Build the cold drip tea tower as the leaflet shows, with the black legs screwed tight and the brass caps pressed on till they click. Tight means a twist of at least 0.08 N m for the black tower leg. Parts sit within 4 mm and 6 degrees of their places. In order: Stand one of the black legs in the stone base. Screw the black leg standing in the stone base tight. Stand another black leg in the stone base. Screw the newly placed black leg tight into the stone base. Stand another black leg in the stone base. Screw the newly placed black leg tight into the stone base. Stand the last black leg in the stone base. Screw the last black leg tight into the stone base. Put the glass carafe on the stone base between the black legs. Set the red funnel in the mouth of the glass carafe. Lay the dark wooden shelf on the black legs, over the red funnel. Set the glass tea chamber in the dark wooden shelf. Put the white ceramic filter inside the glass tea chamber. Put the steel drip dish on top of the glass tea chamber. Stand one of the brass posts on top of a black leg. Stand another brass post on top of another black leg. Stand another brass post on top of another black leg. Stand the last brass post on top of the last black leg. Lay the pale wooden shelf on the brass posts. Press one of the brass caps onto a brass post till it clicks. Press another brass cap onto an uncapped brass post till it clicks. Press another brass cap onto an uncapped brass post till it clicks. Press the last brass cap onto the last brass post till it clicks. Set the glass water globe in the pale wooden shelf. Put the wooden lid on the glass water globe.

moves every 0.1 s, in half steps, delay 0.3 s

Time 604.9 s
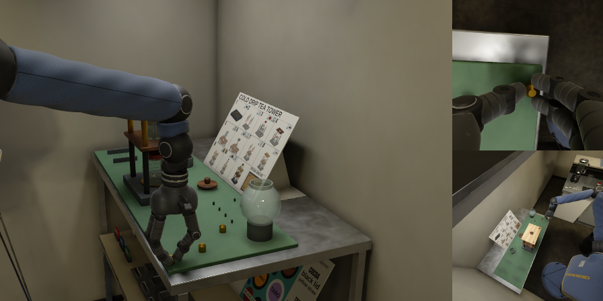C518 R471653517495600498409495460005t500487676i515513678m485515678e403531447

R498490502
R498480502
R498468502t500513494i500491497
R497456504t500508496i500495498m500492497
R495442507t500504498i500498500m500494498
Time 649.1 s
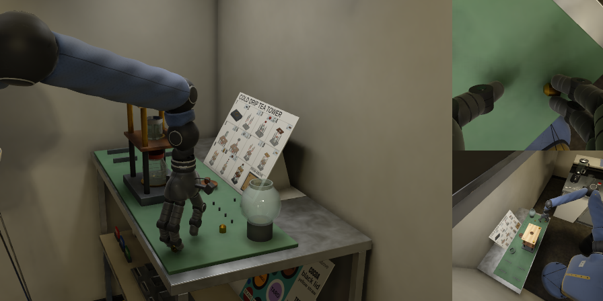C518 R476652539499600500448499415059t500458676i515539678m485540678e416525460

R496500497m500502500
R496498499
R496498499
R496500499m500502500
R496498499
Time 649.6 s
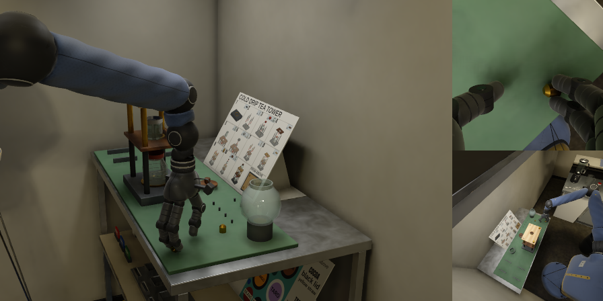C518 R476652539499600500448499415060t500458676i515541678m485541678e416526459

R496498499
R496498499
R496498499
R496498499m500500501
Rm500499501
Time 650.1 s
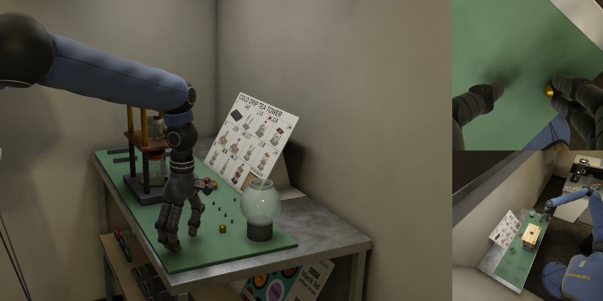C518 R475652538499600500448499415061t500458676i515542678m485542678e415526458

hold
Ri500500501m500498500
hold
Ri500499500
hold
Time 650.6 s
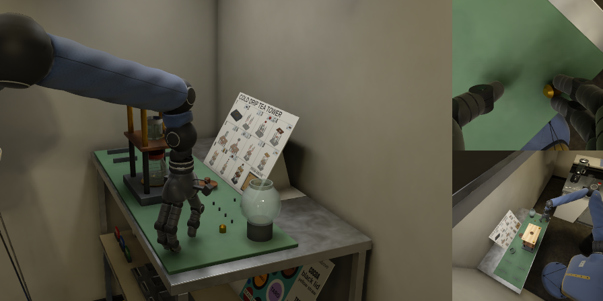C518 R475652538499600500448499415061t500458676i515542678m485542679e415526458

hold
Rm500499499
hold
hold
R498500500
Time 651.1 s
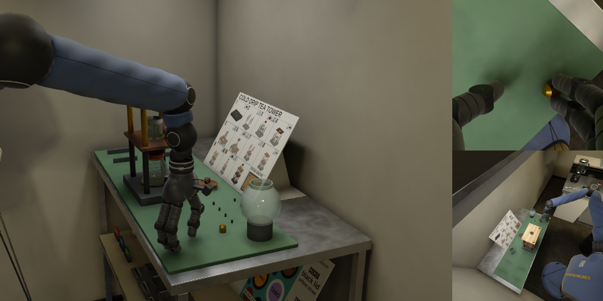C518 R475652538499600500448499415060t500458676i515541678m485541678e415526458

hold
hold
hold
Rm500500501
R496498499
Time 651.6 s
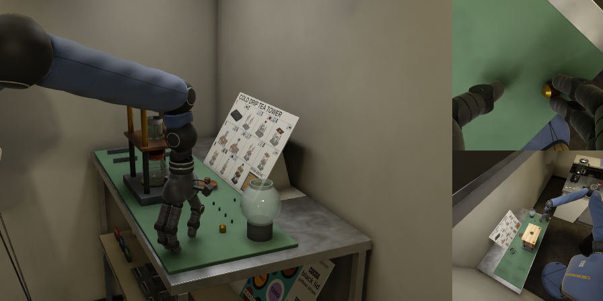C518 R475652537499600500448499415060t500458676i515541678m485540678e415526458

hold
hold
R498500502
Rm500501500
R498498500
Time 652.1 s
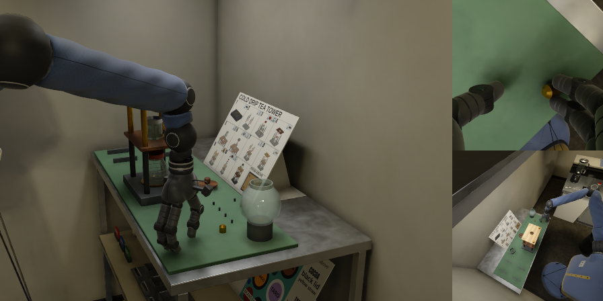C518 R475652537499600500448499415060t500458676i515541678m485540678e414526458

Ri500499500
hold
R498498502
R496500501
hold
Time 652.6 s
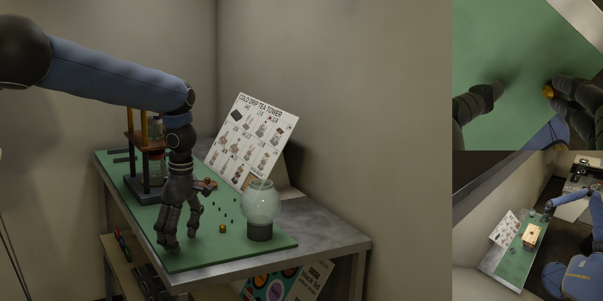C518 R475652537499600500448499415060t500458676i515541678m485541678e414526458

hold
Rm500499500
hold
hold
hold
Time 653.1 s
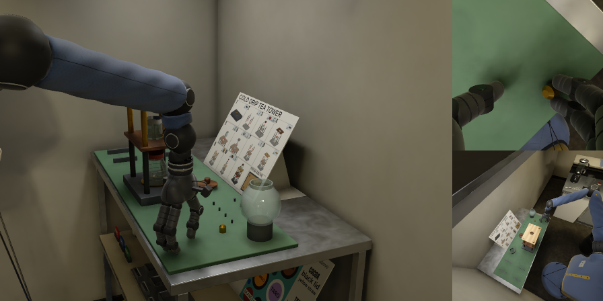C518 R474653537499600500448499415060t500458676i515541678m485541678e414527457

hold
R498498500
hold
R498500502
R498500502
hold
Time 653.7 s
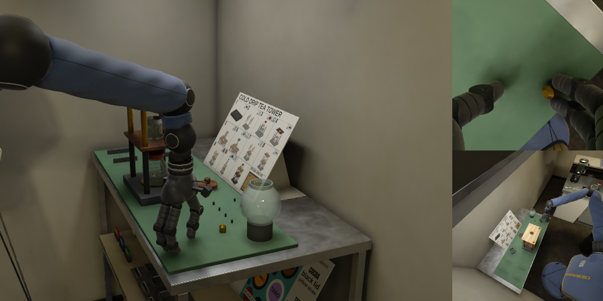C518 R474653537499600500448499415060t500458676i515541678m485541678e414527457

Rm500499500
R498498500
hold
R496500501
hold
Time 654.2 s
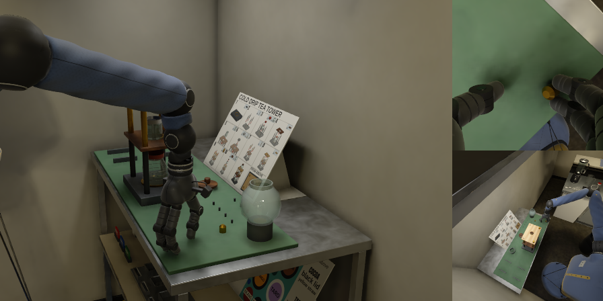C518 R474653536499600500448499415060t500458676i515541678m485541678e414527457

R498498502
R498498500m500498499
hold
hold
hold
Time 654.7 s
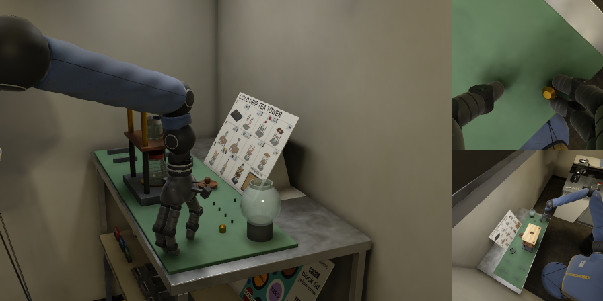C518 R474653536499600500448499415060t500458676i515541678m485541678e414527457

hold
Rm500500501
hold
R496498499m500500501
R496496497
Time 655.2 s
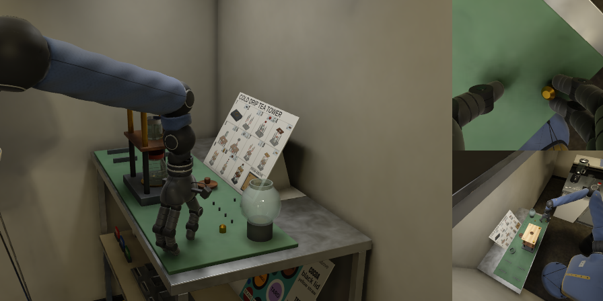C518 R474653536499600500448499415059t500458676i515541678m485540677e414527457

R496496497
R494496499
R494496497m500501500
R494494497
R494494497
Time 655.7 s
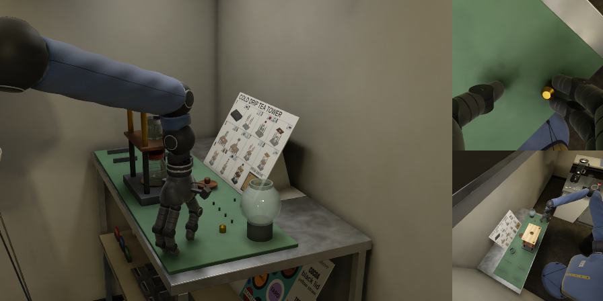C518 R474653535499600500448499415059t500458676i515540678m485540678e413527456

R493496495t500503500i500497500m500497500
R491496492t500504499m500496499
R491496492498500500500t500503500i500497500m500496500
R492494490t500505500i500495500m500495500
R490496490496500501500t500502500i500498500m500498500
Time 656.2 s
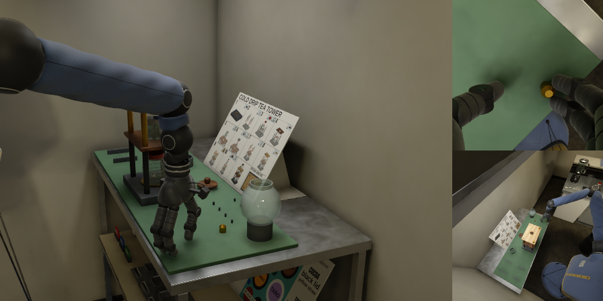C518 R473653534499600500448500415057t500459676i515539678m485540678e411528454

R490496490t500507499i500494499m500494499
R491498492498500502500t500504500i500495500m500495500
R493498493i500495500
R493496493t500503501i500496501m500496501
R494496497498500500500t500504500i500495500m500495500
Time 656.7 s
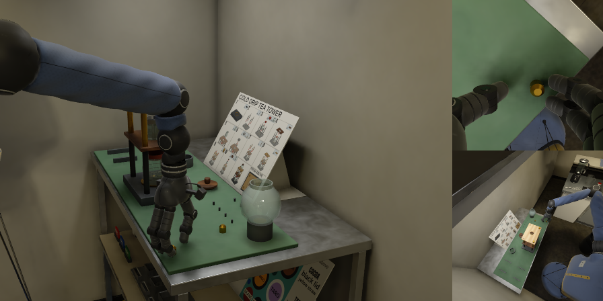C518 R471652531499600498448497415045t500466676i515534678m485533678e410528453

R496498499t500504500m500495500
Rm500498499
R498496500t500507498i500494498m500494498
Rt500501500i500498500m500498500
Rt500506499i500495499m500495499
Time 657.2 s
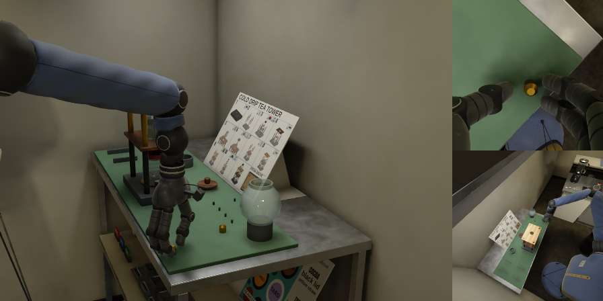C518 R470653529498600497448496415033t500471676i515527678m485527678e410528452

Rt500498501i500502501m500502501
R498500502
R500502500
hold
R498500502
hold
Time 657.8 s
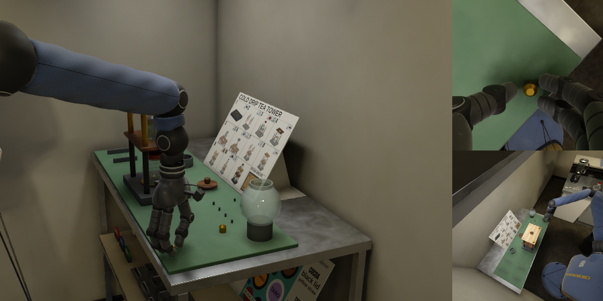C518 R470653529498600497448496415028t500474676i515525678m485525678e410528452

R498500502
hold
hold
hold
hold
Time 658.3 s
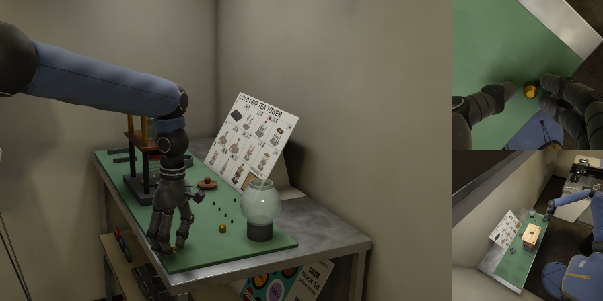C518 R470654529498600497448497415029t500473676i515525678m485525678e410529453

hold
Rt500499501
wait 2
Rt500505500i500495500m500495500
hold
Rt500505500i500495500
Rt500505500i500495500m500495500
Rt500505500i500495500m500495500
Rt500506500i500495500
Rt500506500i500495500m500495500
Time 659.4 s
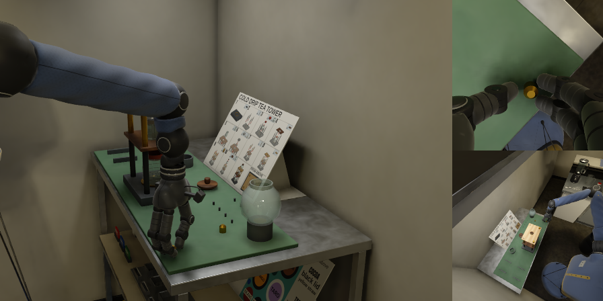C518 R470653529498600497448497415020t500477677i515520678m485520678e410529452

Rt500506499i500495500m500495500
Rt500507499i500495500m500495500
Rt500502499i500499500m500499500
Rt500505498i500498499m500498499
Rt500507497i500495498m500496498
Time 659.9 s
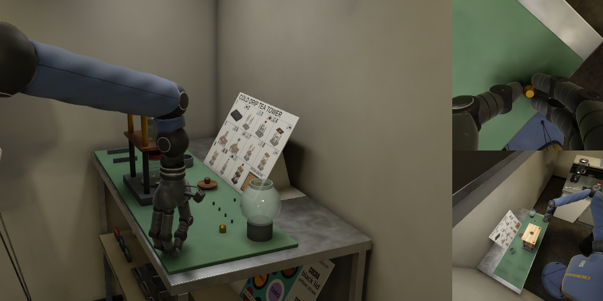C518 R470653529499600497448497415008t500483677i515514679m485514678e410529452

Rt500508497m500495498
Rt500508497i500495498m500495498
Ri500495498
hold
hold
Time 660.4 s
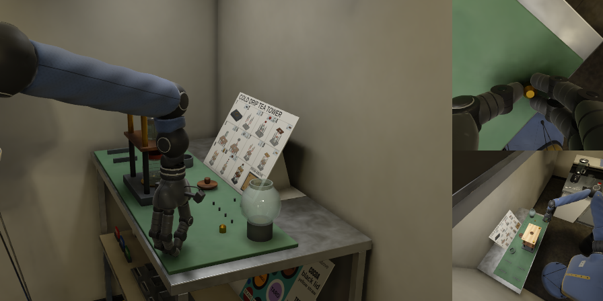C518 R470654529498600497448497415007t500484677i515513678m485513678e410529452

R498496500
R498494500
R498490502
R497488504
R498488502
R498488502
R498486502
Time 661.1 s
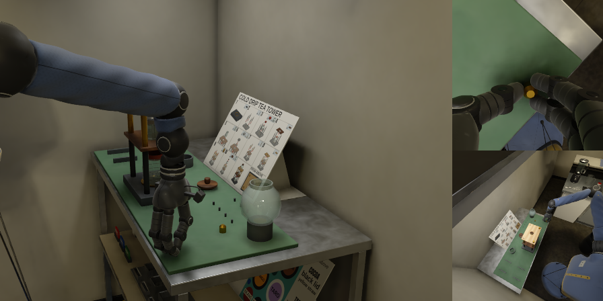C518 R470653529498600497448496415006t500484677i515513678m485513678e409528452

R498484502
R500484502
R500486502
R498486502
R498488502
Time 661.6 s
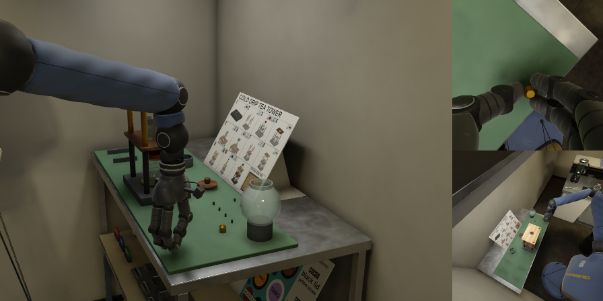C518 R470650529498600497448496415006t500484677i515513678m485513678e409527452

R498488502
R498490502
R498490502
R496492501
hold
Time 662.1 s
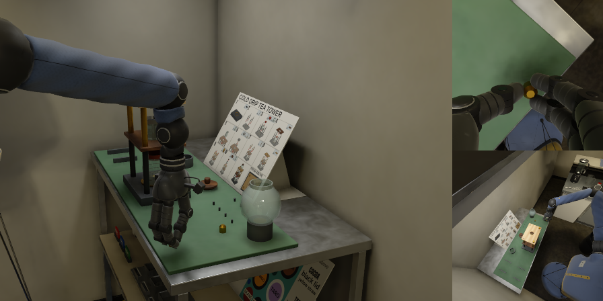C518 R470647529498600497448497415006t500484677i515513678m485513678e408527452

R498494502
hold
hold
hold
R500490502
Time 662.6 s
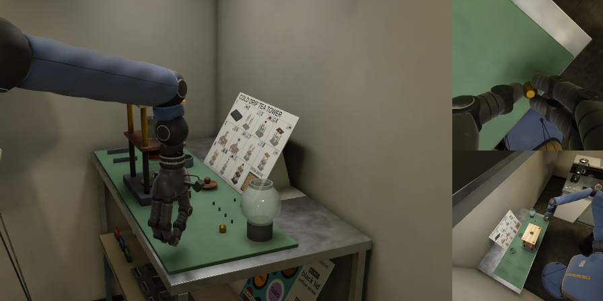C518 R470646529498600497448496415006t500484677i515513678m485513678e408526452

R501482504
R501472508
R500466512
R501458514e501482508
R503450517500502500500e502476511
R504442523500504500500e506474513
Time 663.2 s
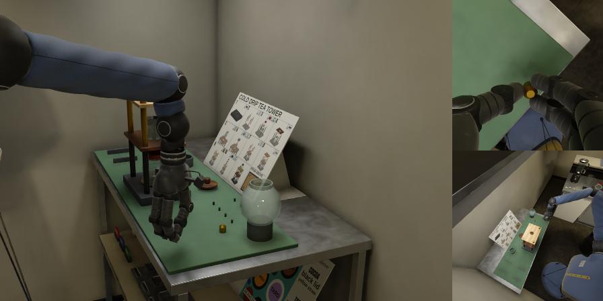C518 R471642530498600497448496415006t500484677i515513678m485513678e408525452

R502436531500504500500e507472518
R497434536500506500500t500506498i500494497m500495498e508472522
R495432540500508502500e508470522
R494430544500508502500e509458528
R494432546500508500500e504440535
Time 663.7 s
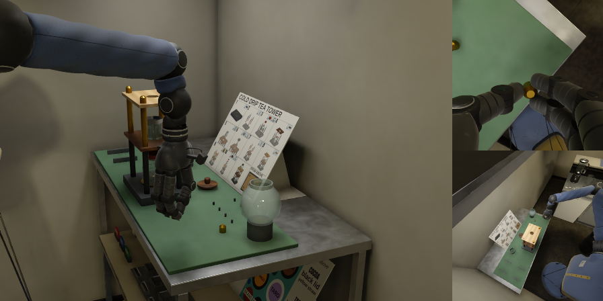C518 R472628536499600497446497416006t500484677i515513678m485513678e409517456

R493432548500510500500e502440535
R491432547500510500500e504452533
R494432546500508502500e499442538
R496432546500508502500e496438542
R493430548500510500500e497450536
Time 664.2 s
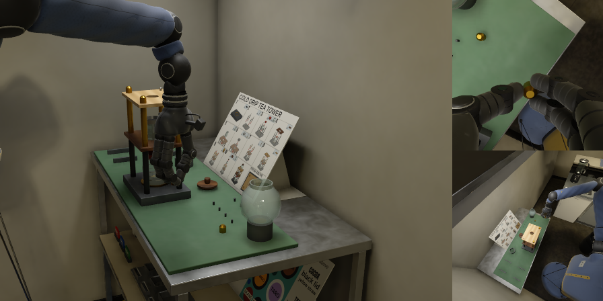C518 R470610548498600497438497421006t500484677i515513678m485513678e410502465

R491432547500510500500e493446537
R494432546500508500500e488436543
R494432546500508500500e490448541
R493434548500510500500e498464534
R493434548500510500500e497466536
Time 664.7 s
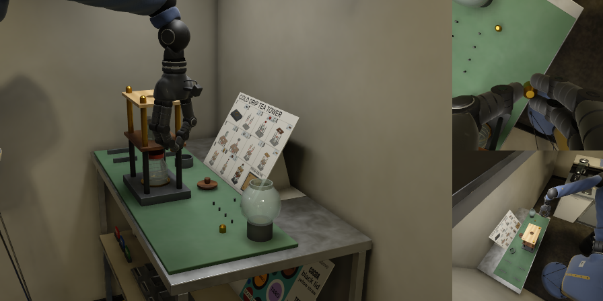C518 R469593560498600497432497427006t500484677i515513677m485513678e408484477

R493434548502508502500e486446544
R491434549500508500500e481442549
R488436553500510500500e489456547
R487444559500510500500e500472543
R488456565500508500500e508478544
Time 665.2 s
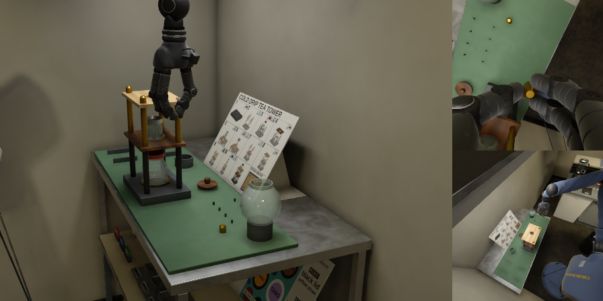C518 R468575573497600498426497433006t500484677i515512677m485513678e404470489

R485468570500508500500e512482547
R482478576500510500500e515488550
R479486580502510500500e520494548
R479492580502510500500e522496549
R479494580502508500500
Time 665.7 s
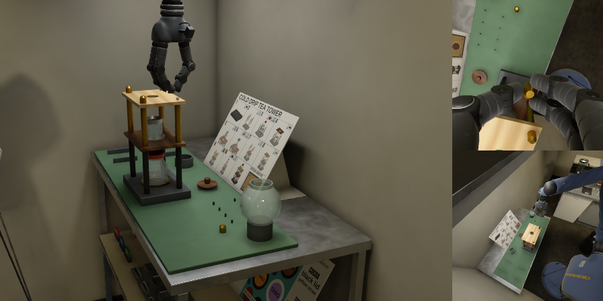C518 R465563590498600498420497440006t500484677i515512677m485513678e405463503

R480498578502508500500e515492554
R482498578500510500500e501476561
R480496578500510500500e501480561
R480496578502508500500e511494553
R480498576502508500500
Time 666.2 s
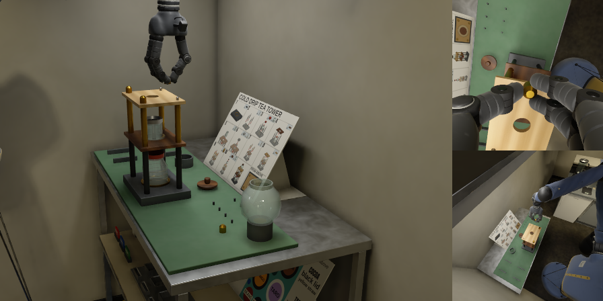C518 R460563611497600498415496447006t500484677i515512677m485513678e408459519

R482498576502510498500
R480498578502510498500
R480498578500508500500
R481498572500506500500e512502557
R482500566502504500500e509504549
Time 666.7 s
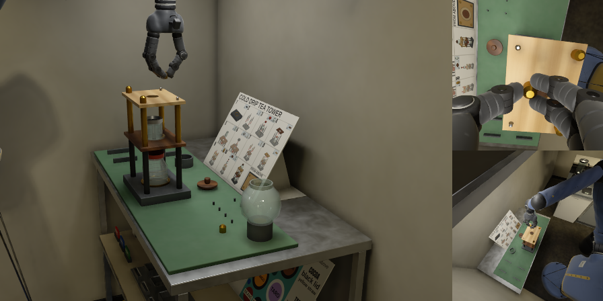C518 R456562632497600499411497455006t500484677i515512677m485513678e411458535

R484506556502504500500
R487512548
R489518539
R491522529
R492522519
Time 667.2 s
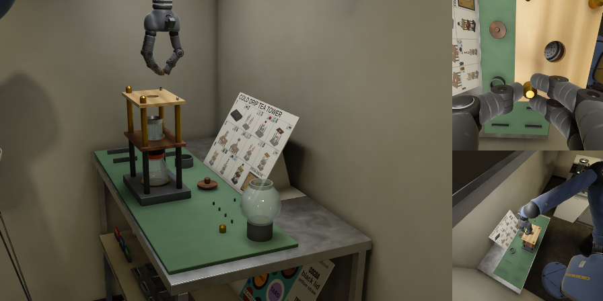C518 R451564649497600499409496459006t500484677i515512677m485513678e414458549

R494520513
R495514507
R495510503
hold
hold
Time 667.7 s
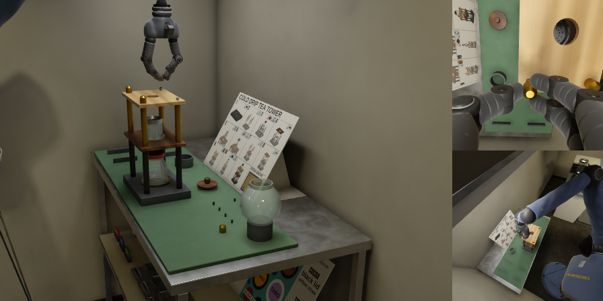C518 R450570655497600499409496459006t500484677i515512677m485513678e417462552

hold
R498500502
R498504502
R498506502
R496508501
R495508503
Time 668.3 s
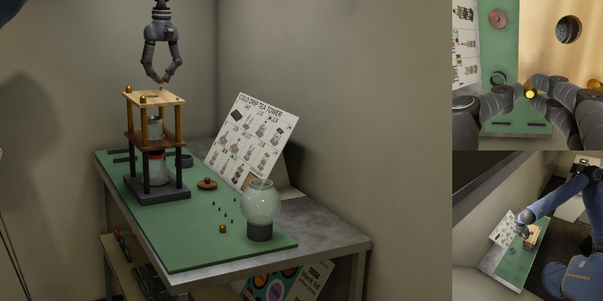C518 R450571655497600499409497459006t500484677i515512677m485513678e418462552

R497506504i500495499
R498504502
R498504502
R498502502
R496502501
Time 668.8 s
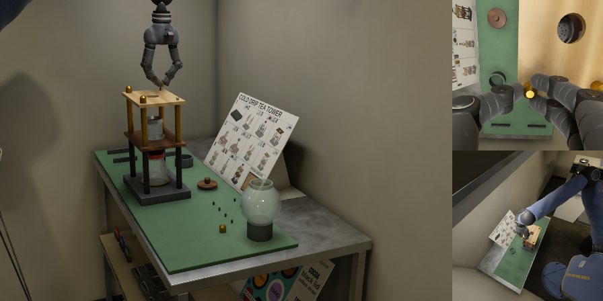C518 R450574655497600499409497459006t500484677i515513678m485513678e419464552

R496502501
R498502502
R498502502
R498502502
R498502502
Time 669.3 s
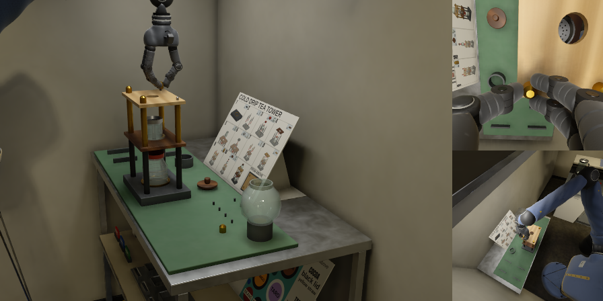C518 R450575655497600499409497459006t500484677i515513678m485513678e420464552

R496502501
hold
R498500502
R498500502
hold
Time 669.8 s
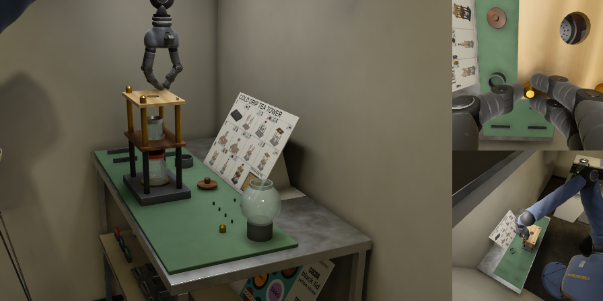C518 R450576655497600499409497459006t500484677i515513678m485513678e420465552

hold
R498500502
R498502502
R496504501
hold
R498502502
